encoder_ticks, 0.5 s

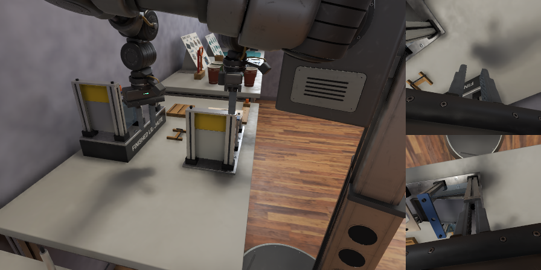R joints 117 -15 -109 124 -54 8 -154, 293 39 1028, 0 0 -100, -37 93 0, 9. L joints 101 25 -114 105 -69 5 141, 509 190 982, 0 0 -100, 46 89 0, 26. Torso joints 805. Base. Camera 14 666 1301, 46 -75 -47, -85 -53 1
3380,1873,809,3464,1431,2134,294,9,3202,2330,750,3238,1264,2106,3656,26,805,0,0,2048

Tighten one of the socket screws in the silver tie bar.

3357,1879,825,3460,1399,2133,1016,0,3201,2330,750,3237,1265,2106,3655,26,805,0,0,2048
